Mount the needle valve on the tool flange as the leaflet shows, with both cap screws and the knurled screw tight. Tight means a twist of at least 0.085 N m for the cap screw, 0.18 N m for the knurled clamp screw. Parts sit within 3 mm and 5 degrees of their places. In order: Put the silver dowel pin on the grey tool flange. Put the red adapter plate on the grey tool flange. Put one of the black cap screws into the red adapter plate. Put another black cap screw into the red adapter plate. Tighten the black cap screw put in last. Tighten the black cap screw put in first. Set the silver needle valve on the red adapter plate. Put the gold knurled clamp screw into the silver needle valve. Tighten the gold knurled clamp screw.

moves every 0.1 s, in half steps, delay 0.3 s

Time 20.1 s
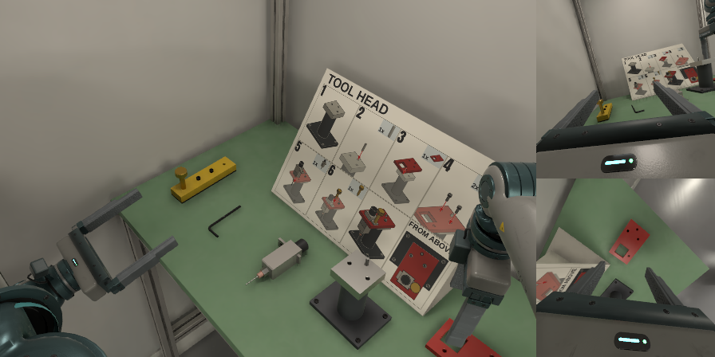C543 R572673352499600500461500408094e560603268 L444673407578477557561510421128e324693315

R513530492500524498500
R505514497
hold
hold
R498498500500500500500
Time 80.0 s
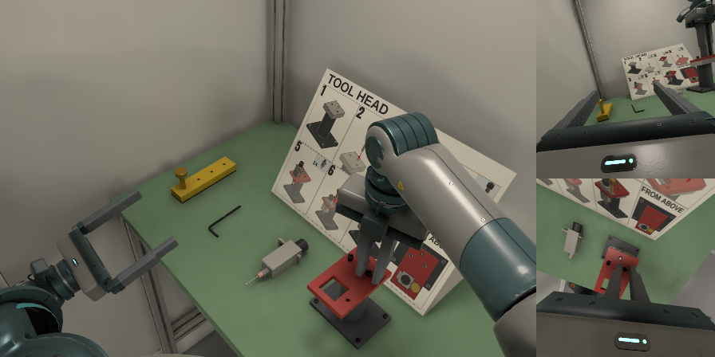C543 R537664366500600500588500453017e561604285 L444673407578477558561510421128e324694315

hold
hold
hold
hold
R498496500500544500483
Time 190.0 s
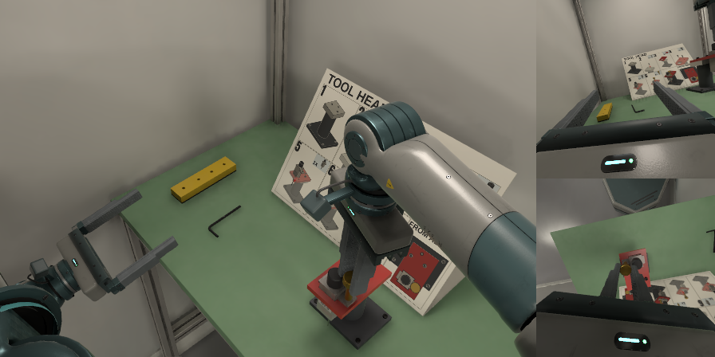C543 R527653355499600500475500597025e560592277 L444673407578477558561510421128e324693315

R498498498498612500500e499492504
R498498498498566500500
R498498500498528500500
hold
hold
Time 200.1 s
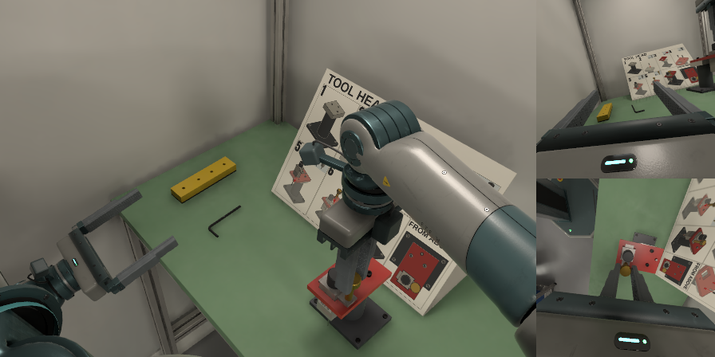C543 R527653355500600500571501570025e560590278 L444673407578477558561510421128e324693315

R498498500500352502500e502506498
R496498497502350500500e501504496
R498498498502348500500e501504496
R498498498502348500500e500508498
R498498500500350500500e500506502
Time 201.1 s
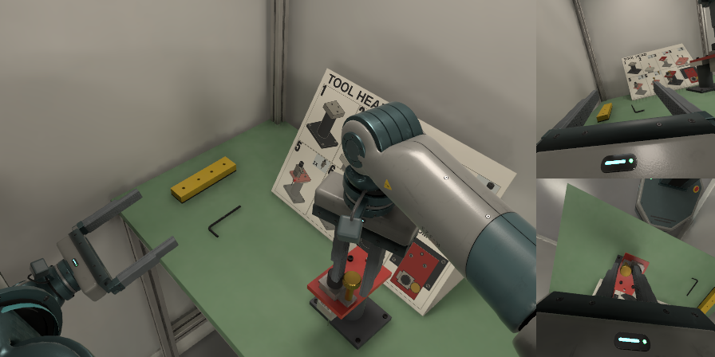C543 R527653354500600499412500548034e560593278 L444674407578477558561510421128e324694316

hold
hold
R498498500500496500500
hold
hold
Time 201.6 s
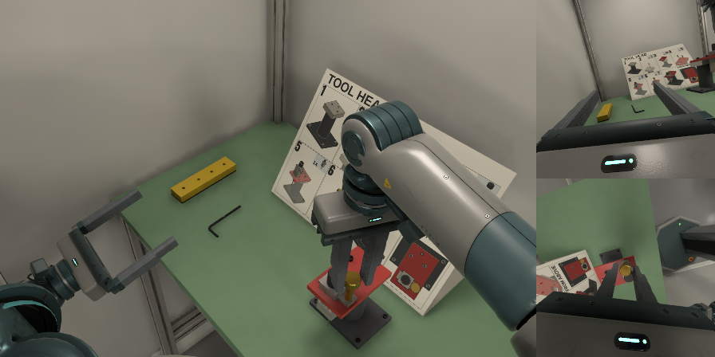C543 R527653354500600499404499472034e561594278 L444673407578477557561510421128e324692315

R496498497500548500466
R496496497500594498500
R498496498500632498500
R496496499500646498500e498492498
R496496499500650500500e498490498 Le499508504
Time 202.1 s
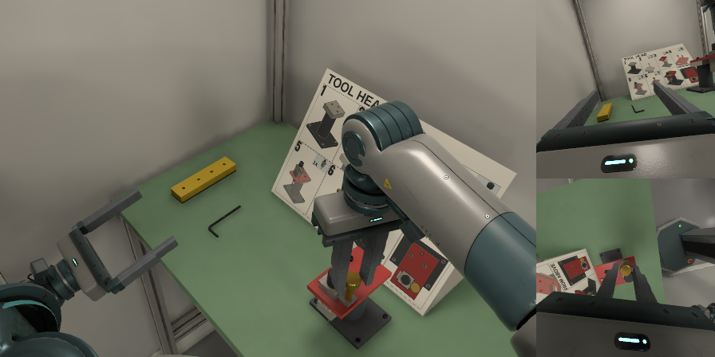C543 R527653354499600499403499474025e561594278 L444673407578477558561510421128e324692315

R496496499500652500500e498488498
R498496500500652500500e498490498
R498496500500654498500e498490500
R498496500498654498500e500492500 Le500502502
R498496500498654498500e500492502
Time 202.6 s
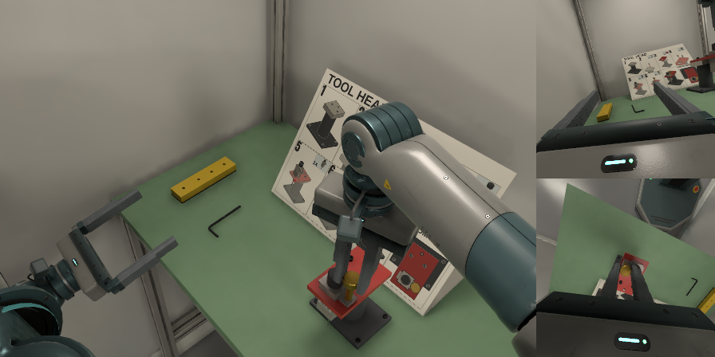C543 R527653354499600499424500565025e560593277 L444673407578477557561510421128e324693315

R498496500498652498500e500492502
R498496500498652498500e500492500 Le502500500
R498498500498632498500e500494502
R496498499498588500500 Le502500500
hold
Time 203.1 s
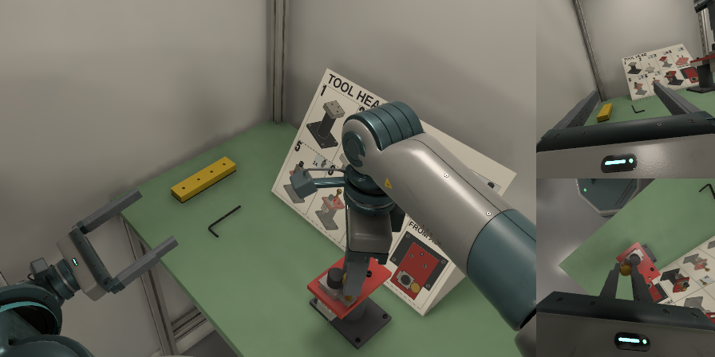C543 R527653355499600500520500598026e560591277 L444673407578477557561510421128e324693315

hold
hold
hold
R496498499500502500540
R496498499500502500540
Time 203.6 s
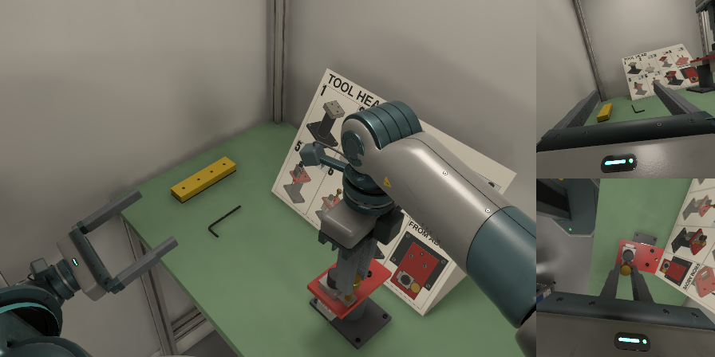C543 R527653355500600499570501571025e560590277 L444673407578477557561510421128e324693315

R496498499500502500540
R498498500500500500540
R498498500500500500540
R498498500500500500532
hold
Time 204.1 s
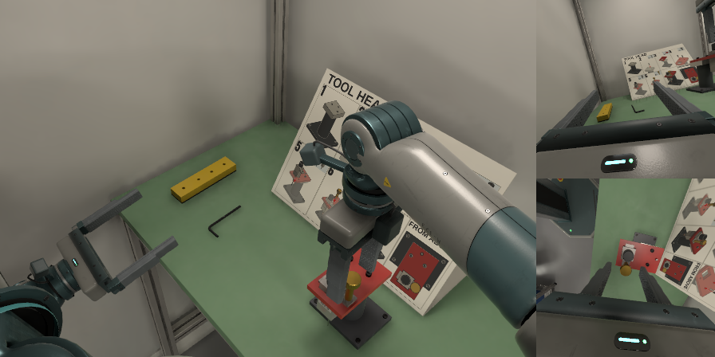C543 R527653355500600500571501570066e560590277 L444673407578477557561510421128e324693315

hold
R498494500
R496480499
R496460497
R487442488
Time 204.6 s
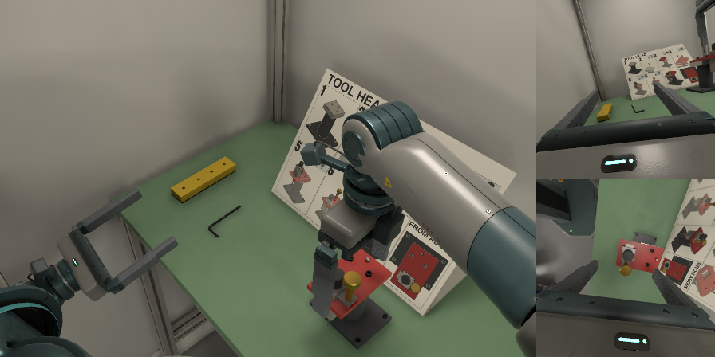C543 R527653355499600499571501570127e560590277 L444673407578477557561510421128e324693315

R475430474
R454428455
R438430439
R436444437
R441458442e492470473
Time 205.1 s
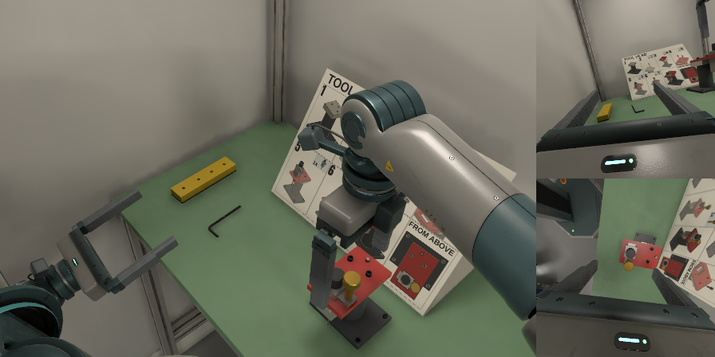C543 R525644352499600500571501570127e560587276 L444673407578477557561510421128e324693315

R450470451e486452470
R459478460e482438467
R468484469e480438469
R478488481e487456480
R487494490
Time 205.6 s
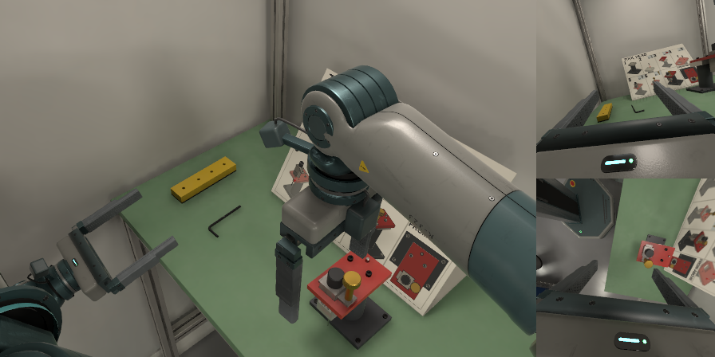C543 R514634341500600500571500570127e558580271 L444673407578477557561510421128e324693315

hold
hold
hold
hold
hold
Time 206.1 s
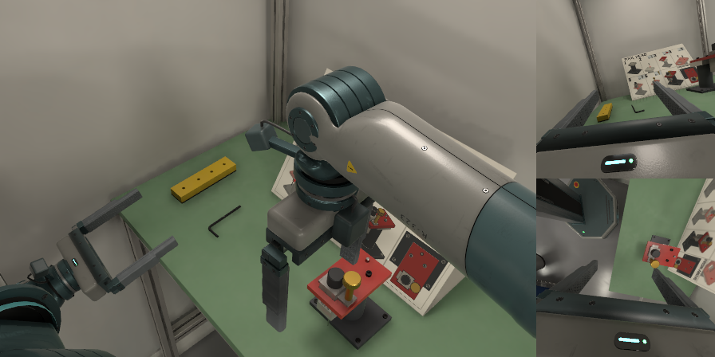C543 R511633338500600500571501570127e556572267 L444673407578477557561510421128e324693315

hold
hold
hold
hold
hold
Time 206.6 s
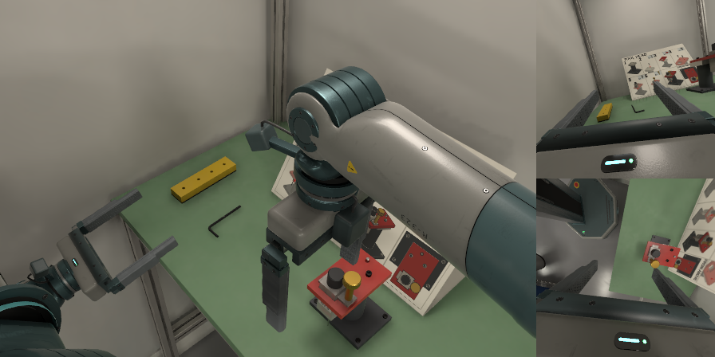C543 R511633338499600499571501570127e556572267 L444673407578477558561510421128e324693315

hold
hold
hold
hold
hold
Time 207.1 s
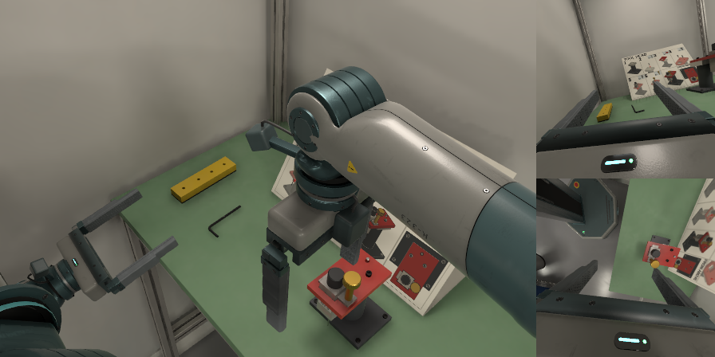C543 R511633338499600499571501570127e556572267 L444673407578477558561510421128e324693315

done
